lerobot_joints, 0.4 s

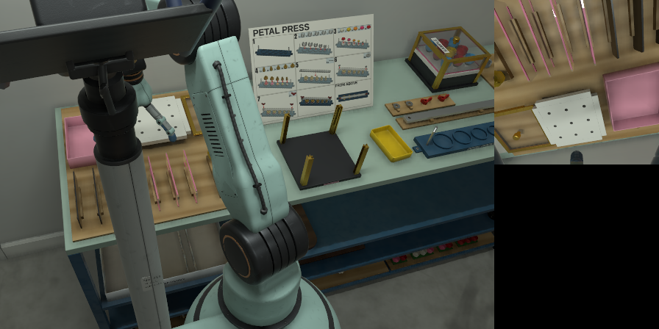R joints -17 24 98 -1 54 -26, 456 143 191, -7 0 -100, 73 68 -5, 142, tips 0 -104 130, 90 52 133, -90 52 133. Torso joints 272. Base. Camera -405 216 1030, 60 -27 -75, -33 -94 7
{"j1.pos": -16.5, "j2.pos": 24.2, "j3.pos": 97.9, "j4.pos": -1.2, "j5.pos": 53.9, "j6.pos": -26.0, "grip.pos": 100, "thumb_x.pos": 0.0, "thumb_y.pos": -104.1, "thumb_z.pos": 130.4, "index_x.pos": 89.9, "index_y.pos": 52.1, "index_z.pos": 133.1, "middle_x.pos": -90.0, "middle_y.pos": 52.1, "middle_z.pos": 133.1, "t1.pos": 271.7, "forward.pos": 0.0, "left.pos": 0.0, "turn_left.pos": 0.0}

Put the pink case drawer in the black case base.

{"j1.pos": -19.0, "j2.pos": 34.1, "j3.pos": 84.5, "j4.pos": -1.7, "j5.pos": 55.7, "j6.pos": -6.7, "grip.pos": 100, "thumb_x.pos": 0.0, "thumb_y.pos": -103.0, "thumb_z.pos": 132.0, "index_x.pos": 86.6, "index_y.pos": 50.1, "index_z.pos": 135.3, "middle_x.pos": -86.6, "middle_y.pos": 50.0, "middle_z.pos": 135.3, "t1.pos": 271.7, "forward.pos": 0.0, "left.pos": 0.1, "turn_left.pos": 0.0}
